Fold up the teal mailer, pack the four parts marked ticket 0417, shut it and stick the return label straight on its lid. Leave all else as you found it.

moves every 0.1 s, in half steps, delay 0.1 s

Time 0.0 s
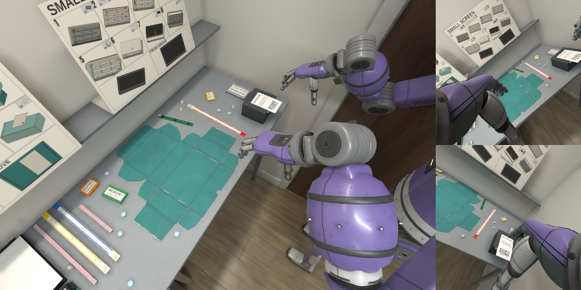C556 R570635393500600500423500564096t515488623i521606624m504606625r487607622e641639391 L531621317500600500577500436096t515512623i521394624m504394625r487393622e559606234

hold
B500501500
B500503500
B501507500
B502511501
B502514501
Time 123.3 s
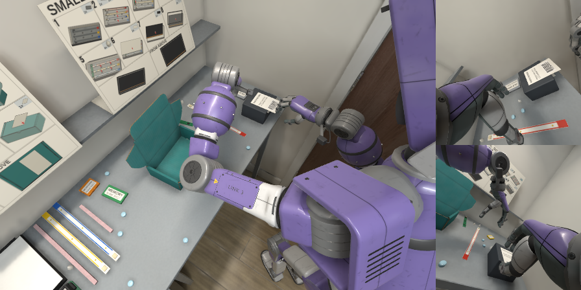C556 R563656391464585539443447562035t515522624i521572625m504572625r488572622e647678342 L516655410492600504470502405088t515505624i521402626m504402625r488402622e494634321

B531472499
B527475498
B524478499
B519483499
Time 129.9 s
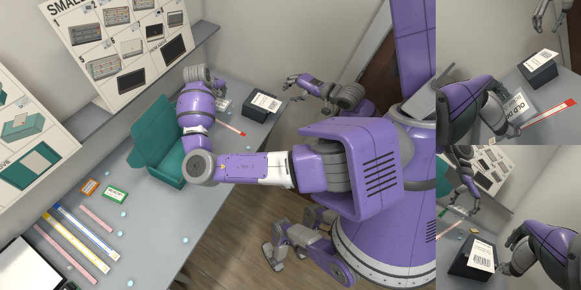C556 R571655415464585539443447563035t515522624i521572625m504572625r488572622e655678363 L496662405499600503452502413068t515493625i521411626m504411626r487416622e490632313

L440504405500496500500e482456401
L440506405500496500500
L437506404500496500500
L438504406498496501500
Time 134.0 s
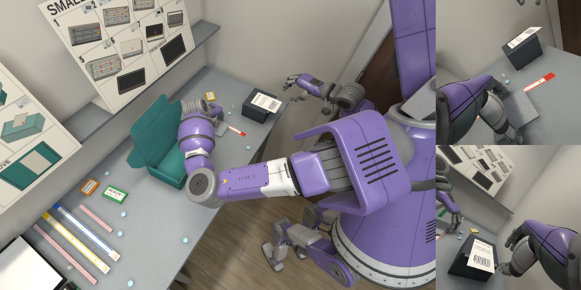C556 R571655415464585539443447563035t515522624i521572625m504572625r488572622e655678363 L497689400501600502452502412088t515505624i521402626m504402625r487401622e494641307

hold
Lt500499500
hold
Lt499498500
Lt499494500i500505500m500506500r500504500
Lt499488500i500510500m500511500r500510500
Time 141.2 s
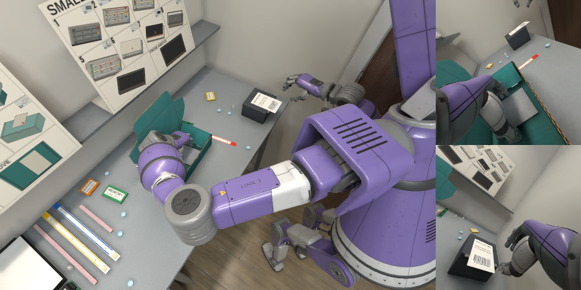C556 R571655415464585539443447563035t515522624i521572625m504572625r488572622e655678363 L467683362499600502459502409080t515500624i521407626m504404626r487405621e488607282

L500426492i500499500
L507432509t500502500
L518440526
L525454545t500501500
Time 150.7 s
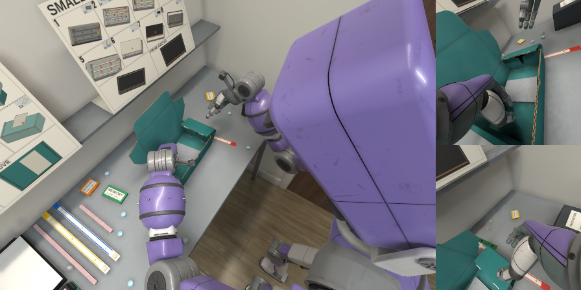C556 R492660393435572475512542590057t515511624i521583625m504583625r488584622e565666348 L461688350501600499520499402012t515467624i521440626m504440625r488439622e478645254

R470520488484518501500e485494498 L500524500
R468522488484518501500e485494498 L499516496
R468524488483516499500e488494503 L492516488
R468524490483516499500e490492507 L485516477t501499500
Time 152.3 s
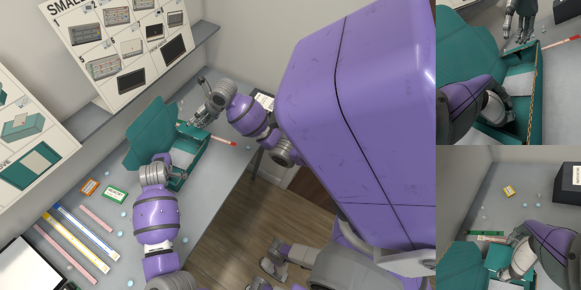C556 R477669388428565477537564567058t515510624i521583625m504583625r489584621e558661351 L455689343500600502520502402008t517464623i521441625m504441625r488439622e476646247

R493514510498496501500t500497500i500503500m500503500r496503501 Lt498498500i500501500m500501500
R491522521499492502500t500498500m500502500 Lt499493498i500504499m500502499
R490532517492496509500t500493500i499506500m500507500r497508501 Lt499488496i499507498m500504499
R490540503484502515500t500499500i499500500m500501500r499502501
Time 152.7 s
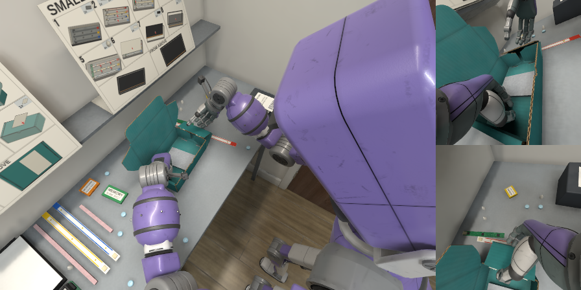C556 R477672391428564474534566567064t515507624i521587625m504586625r485590621e559661352 L455689343500600502520502402005t517462623i521441624m504442624r488439622e476646247

R484540482473504520500r500498501e514522477
R480530468469506523500t500504500i500496500m500497500r501500500e520520482 Lt500498500i500501501m500498501
R478520459482502511500t500506500i500494500m500495500r501499501e511512487 Lt500500501i500499501
R473516456499496498500t500506500i500494500m500495500 Lt501501501m500497501
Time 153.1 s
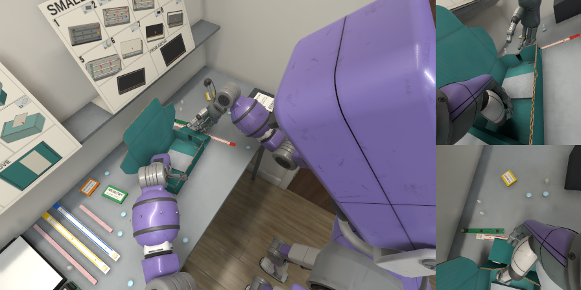C556 R476676388421552469529577557061t515509624i521584625m504586625r492604619e563664351 L454689342499600502520502402000t515457621i520447622m504445623r488439622e476646246

R471516458509492489500t500505500i500495500m500495500r496495502 Lt501503502i501497502m500497502
R474518466515492487500t500504500i500495500m500495500r494494503 Lt501505502i501496502m500496502
R475518470517494487500t500504500m500495500r494506499 Lt501506502i501495502
R477514471519494486500i500495500m500495500r494506499 Lt501507503
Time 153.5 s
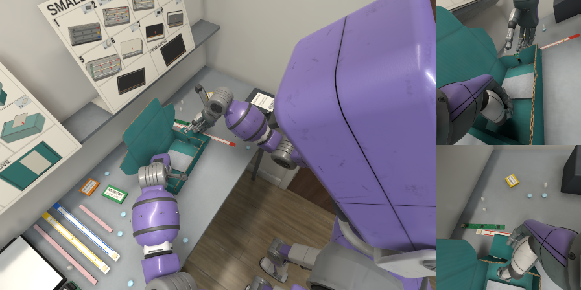C556 R473677383429566475535563569049t515514624i521578625m504579625r493611618e559662350 L454689342499600502520502402000t515457621i521447623m504445623r488439622e476646246

R483516476523496485500t500503500m500495500 Li500494502m500496502
R489518484529498484500t500503500i500496500m500495500 Lt500508503
R494518487532498482500i500496500m500495500
R497516488532500482500t500502500 Lm500496502
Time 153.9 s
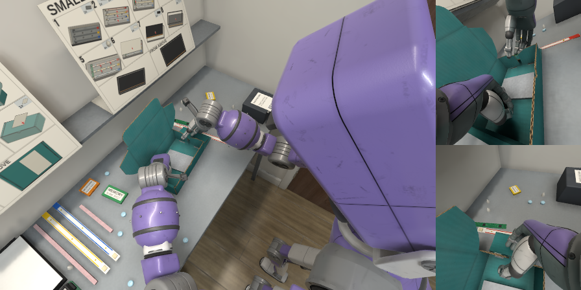C556 R471679380440579490540541582041t515518624i521573625m505573625r492615617e557662349 L454689342499600502520502402000t515457621i520447623m504444623r488439622e476646246

R498516492527500486500t500502500
R499518496520500490500i500497500m499497500 Li501494503
R498520499517500493500t500502500e502500499
R496522499519500493500t500502500
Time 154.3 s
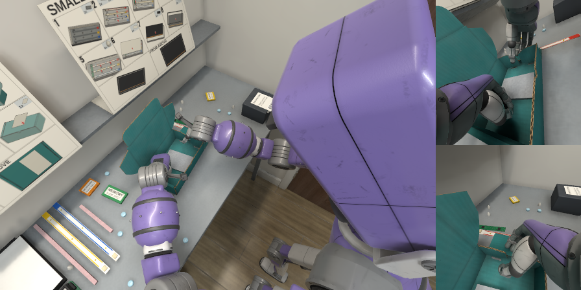C556 R471682379446584505543522587035t515519624i521569625m504569625r489615617e556662348 L454689342499600502520502402000t515457621i521447623m504444623r488439622e476646246

R496524499530500489500
R498526499538500489500t500505500i500497500m500498500 Lt500508503
R501524502527500492500t500508500i500496500m500497500
R502518508510500497500t500499500i501500500m500501500r499499500
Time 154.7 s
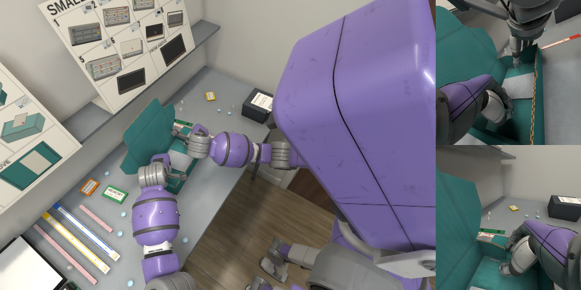C556 R471686379452585524544500590027t516524624i521567625m504565624r488616617e556663347 L454689343499600502520502402000t515458621i521447623m504444623r488439622e476646246

R500514508t500504499i500497499m500498500r500498501
Rt500505499i500495499m500499501
Rt500508498
Rt500507498i500496499m500500501r500499501
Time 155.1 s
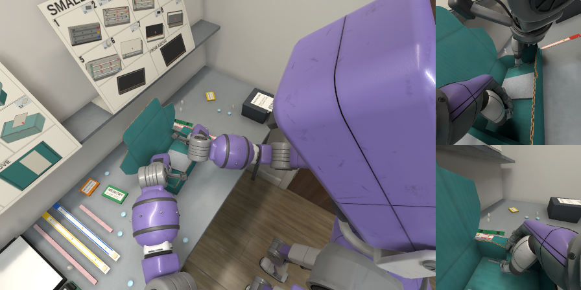C556 R472687380452584525544499590018t516529623i521562624m504561623r488614618e556663347 L454689343499600502520502402000t515458621i521447623m504444623r488439622e476646246

Rt500506498i500497499m500500501r500498501
Rt500505499i500497499
Rt500504499i500497500m500499501r500498501
Rt501504500i500497500m500498501r500498501
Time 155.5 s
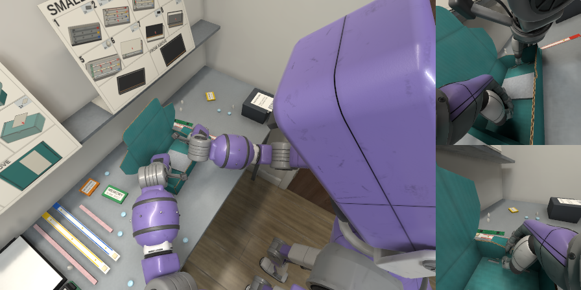C556 R472687381453584525544498590009t516535621i521559623m504561623r488612619e556663347 L454689343499600502520502402000t515458621i521447623m504444623r488439622e476646246

Rt501505499i500497500m500497501
Rt501505499i500496499r500497501
Rt500506498i500495499m500496500
Rt500506498i500495499m500496500
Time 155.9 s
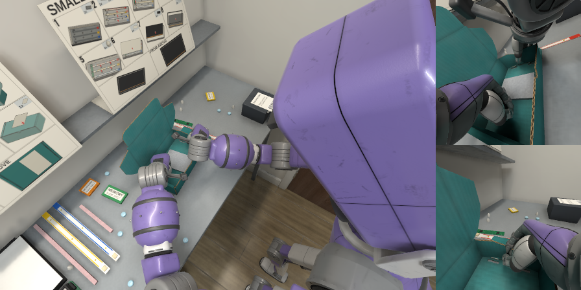C556 R472687381453584525544498590002t516540621i521555623m505558623r488611619e556663347 L454689343499600502520502402000t515458621i521447623m504444623r488439622e476646246

Rt500507498
R498508499t501508498i500494498r500497501
Rt501506498i500495498
R497504497t500501499i500498499r500499500
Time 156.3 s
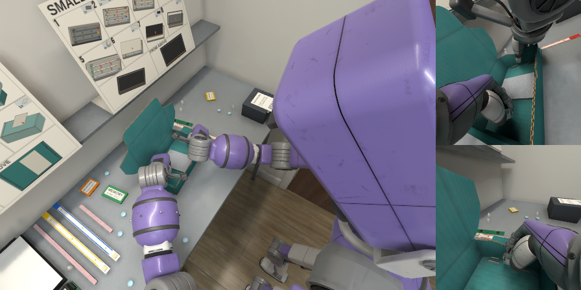C556 R472687381453584525544499590000t517542621i521555624m505554623r488611619e556663347 L454689343499600502520502402000t515458621i521447623m504444623r488439622e476646246

R495502495496500501500t500499500i500499500
R495496497487498504500t500499500i499500500m500501500r500501500
R494492502473496506500i500499500r500498501
R495488504467494507500i500500499r500498501e504494513
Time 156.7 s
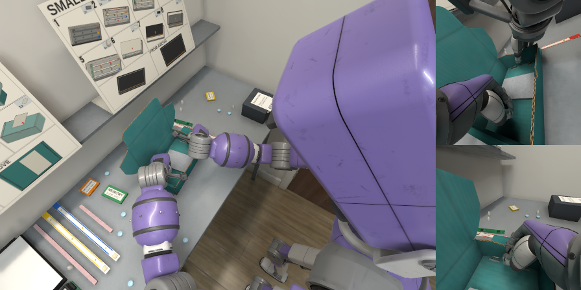C556 R471686380450585516543508590000t516540621i521556624m505555623r488615618e557663347 L454689343499600502520502402000t515458621i521447623m504444623r488439622e476646246

R495488504467494509500t500499500i500501500m500502500r500498500e504494515
R498490507474496510500t500489501i500511500m500510500r500502497
R499492511479498508500t499490502i500509501m500507501r500496500
R502494514483500507500t499486503i500512501m500511502r499501497
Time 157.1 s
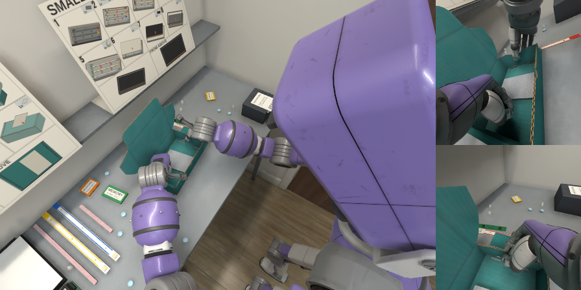C556 R471683380445583498539528588015t516533622i521564624m505563623r488618615e558662350 L454689343499600502520502402000t515458621i521447623m504444623r488439622e476646246

R504494513485500506500i500505501r499500499
R504496513485500506500t500487501i500509500m500511501r499508494
R504494515484500509500t500493500i500503500m499505500r500503499
R509490524480502510500t500490500i500508500m499508500r500508495
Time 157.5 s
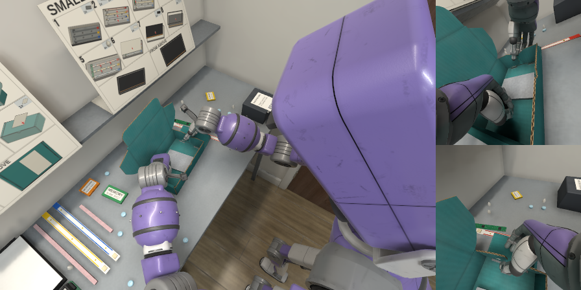C556 R472681382440579489537540584038t515520624i521572625m504573625r487622611e559662351 L454689343499600502520502402000t515458621i521447623m504444623r488439622e476646246

R511486532477502513500t500495500i500504500m500504500r501503498
R512484534475502513500t500490501i500509501m500509501r500508493
R511486530477502513500t500487500i500512500m500512500r500506495
R506492519486502508500t500483500i500516500m500516500
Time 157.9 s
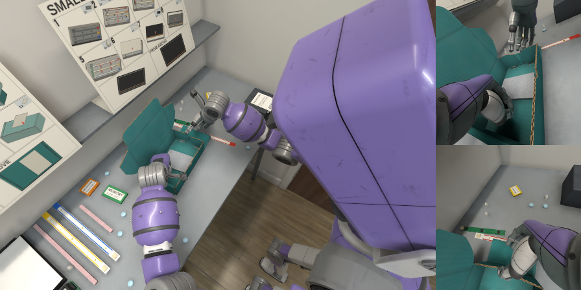C556 R475677388432570477534557575057t515510625i521581626m504582626r487629606e561661353 L454689343499600502520502402000t515458621i521447623m504444623r488439622e476646246

Rt500483500i500517500m500517500
R499502502500500500500t500482498i500515500m500518500
Rt500487498i500510500m500514500
Rt500494498i500506499
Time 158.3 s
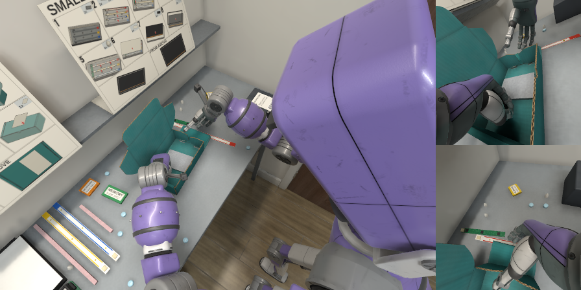C556 R475677389431568476533559573096t515489623i521602625m504603626r487631605e562661354 L454689343499600502520502402000t515458621i521447623m504444623r488439622e476646246

Rt500499500i500504499
hold
hold
R497506503
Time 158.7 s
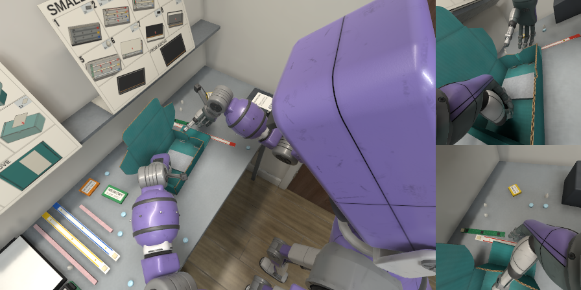C556 R475677389431569476533559574096t515488623i521605624m504606625r487631605e562661354 L454689343499600502520502402000t515458621i521447623m504444623r488439622e476646246

R495506505
hold
hold
hold
R504502513509500493500
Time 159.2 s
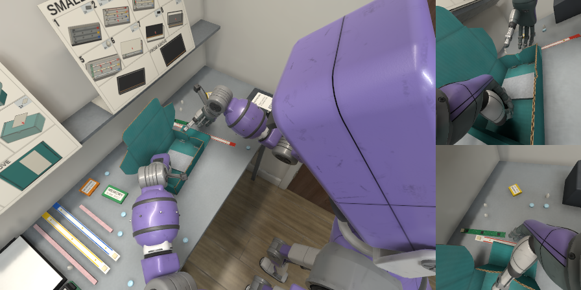C556 R475677389431569476533559574096t515488623i521605624m504606625r487631605e561661354 L454689343499600502520502402000t515458621i521447623m504444623r488439622e476646246

R511502524519500488500
R512500528523498487500
R512500526523498487500
R510500526523500485500
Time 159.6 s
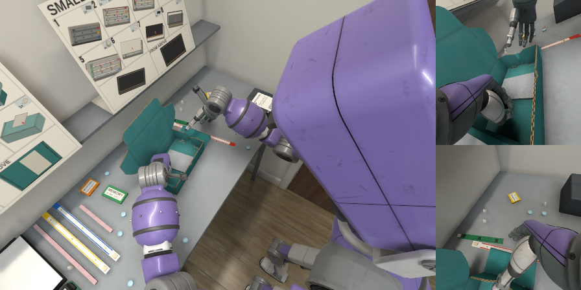C556 R477677394437576485536546581096t515488623i521605624m504606625r487631605e563660356 L454689343499600502520502402000t515458621i521447623m504444623r488439622e476646246

R509502524525500485500e507490517
R504508515525500487500
R500514506528500490500r500499501
R496520501530500489500r500498502
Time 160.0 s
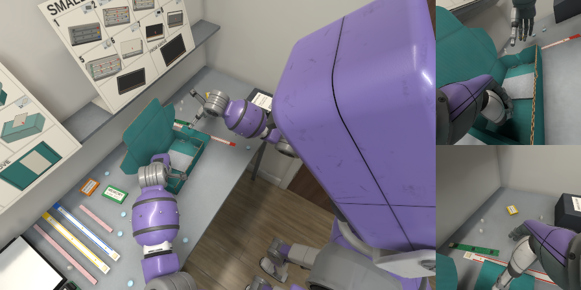C556 R480678398445584500540526588096t515488623i521605624m504606625r487631605e564659358 L454689343499600502520502402000t515458621i521447623m504444623r488439622e476646246

R496522499530500489500r500497503
R498522499528500488500r500496503
R498522499526500488500r500495504
R498514499517500493500r500495504
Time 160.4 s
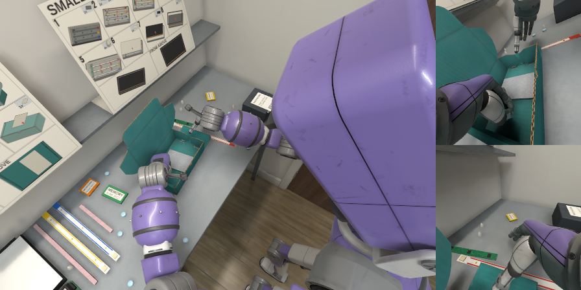C556 R480682399453586519541503591096t515488623i521605624m504606625r487627608e564660356 L454689343499600502520502402000t515458621i521447623m504444623r488439622e476646246

R495508497r500495504
R489502484r500496503
R483502470r500496503
R481502462r500496503
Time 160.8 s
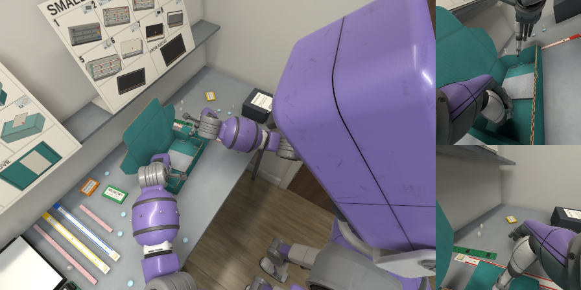C556 R479683396454586523541498591096t515488623i521605624m504606625r487621612e562661354 L454689343499600502520502402000t515458621i521447623m504444623r488439622e476646246

R481504462r500495504e484502486
R487504477t500499500r500495503
Rr500495503
Rr500495503
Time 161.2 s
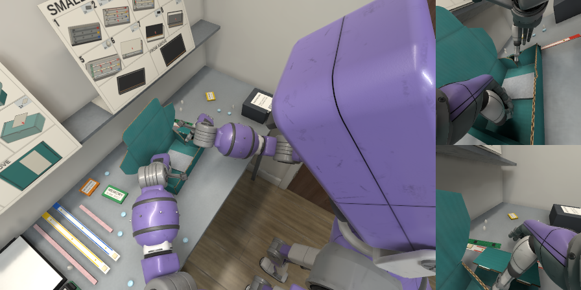C556 R476683390454586523542498591096t515488623i521605624m504606625r487616616e560661352 L454689343499600502520502402000t515458621i521447623m504444623r488439622e476646246

R497502503500500500500r500495503
Rr500496503
R498502501498500501500r500496502
R499496502488500503500r500496502
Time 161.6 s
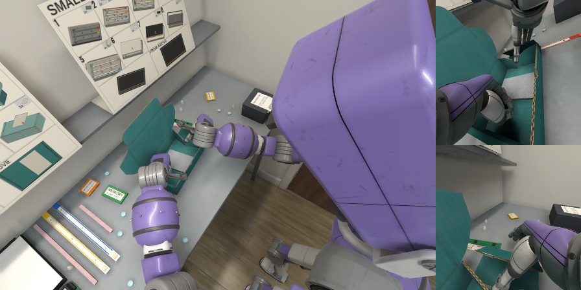C556 R476683390454586523542498591096t515488623i521605624m504606625r488610620e560661352 L454689343499600502520502402000t515458621i521447623m504444623r488439622e476646246

R500490506479500506500
R500484508474500510500
R500486508472500510500
R500488506470500511500
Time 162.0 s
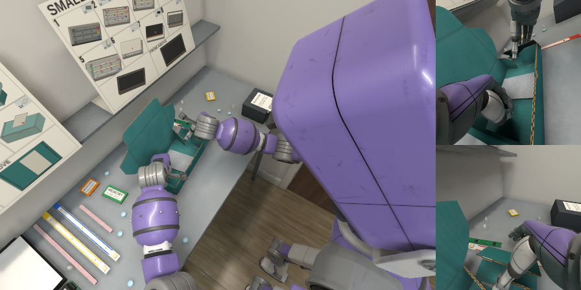C556 R476680390449585510541514590096t515488623i521605624m504606625r488607621e560661353 L454689343499600502520502402000t515458621i521447623m504444623r488439622e476646246

R500490506466500514500
R499492504467500516500
R499494504466500514500e504496507
R497498505470492504500
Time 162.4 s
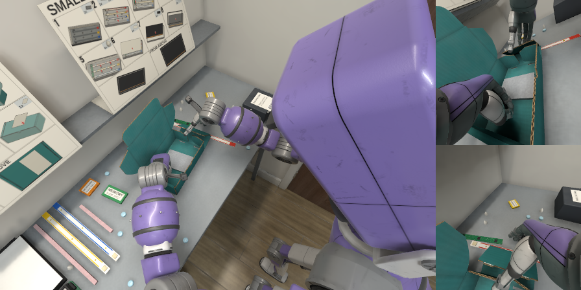C556 R476678390440580490538539584096t515488623i521605624m504606625r488607621e561660354 L454689343499600502520502402000t515458621i521447623m504444623r488439622e476646246

R498500509476484495500
R498500507478480490500
R498502507478478488500
R498502507476478488500
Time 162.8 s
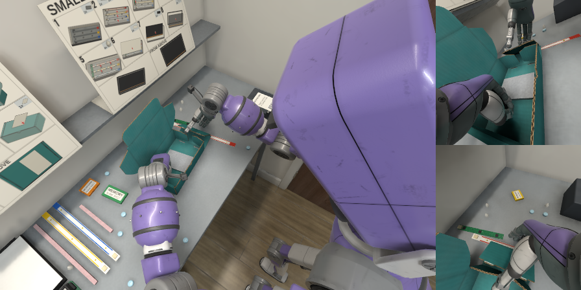C556 R476677390445578469531553579096t515488623i521605624m504606625r488607621e558655358 L454689343499600502520502402000t515458621i521447623m504444623r488439622e476646246

R496502507478478488500
R496502507478478488500
R496502507478480490500
R496504507477488492500
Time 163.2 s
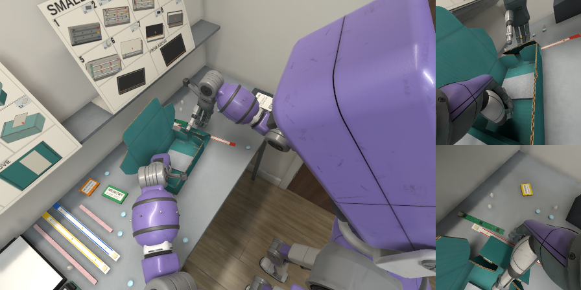C556 R476677390459575448523564573096t515488623i521605624m504606625r488607621e552648362 L454689343499600502520502402000t515458621i521447623m504444623r488439622e476646246

R493506506477494494500
R491508507477496494500
R491508507480498495500
R493506506487500498500
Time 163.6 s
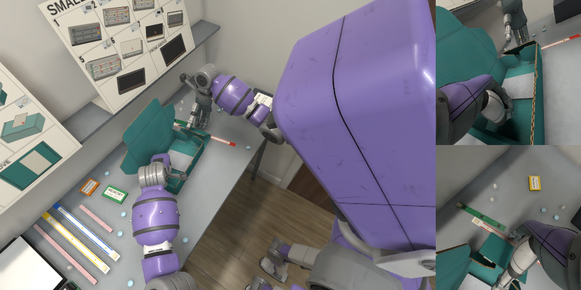C556 R475677390465566434523574563096t515488623i521605624m504606625r488607621e546640364 L454689343499600502520502402000t515458621i521447623m504444623r488439622e476646246

R497504503
hold
hold
R495504495
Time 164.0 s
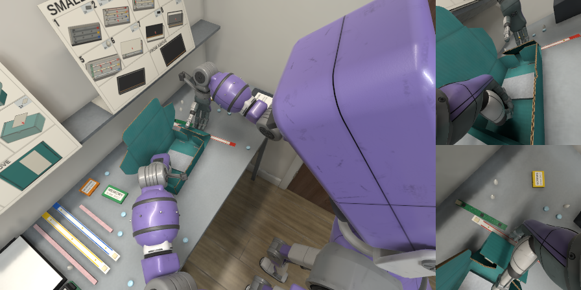C556 R475678390465564432523577560096t515488623i521605624m504606625r488607621e546639364 L454689343499600502520502402000t515458621i521447623m504444623r488439622e476646246

R492504488
R491504484
R489502484
R491496484504500501500
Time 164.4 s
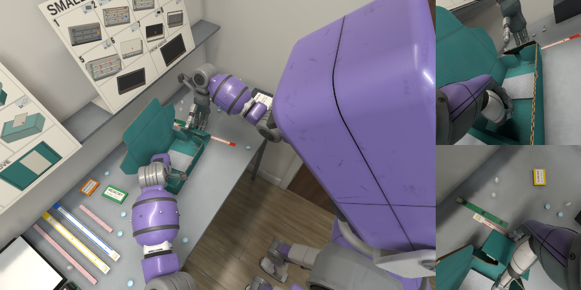C556 R474678388465564432523576560096t515488623i521605624m504606625r488607621e546641362 L454689343499600502520502402000t515458621i521447623m504444623r488439622e476646246

R493488483509500504500t500502501i500497501m500497500r500497500
R493488481515500510500t500503501i500498501m500499500r500494500
R491490477518502518500t500511503i499493502m500497500
R493494477516502518500t500520504i499488503m500495501
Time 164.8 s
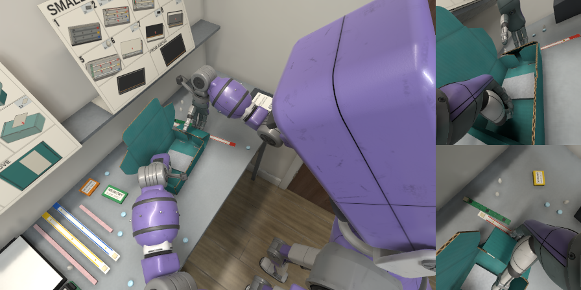C556 R473675384461568438520572567096t515490624i521605625m504605625r488602621e549648359 L454689343499600502520502402000t515458621i521447623m504444623r488439622e476646246

R495498483514502513500t500522503i499488503m500494501
R496500485513502511500t501522502i500490502m500494501
R496500485513502511500t500508500i500498500m500498500
Rt500506500i500495500m500495499r500496500
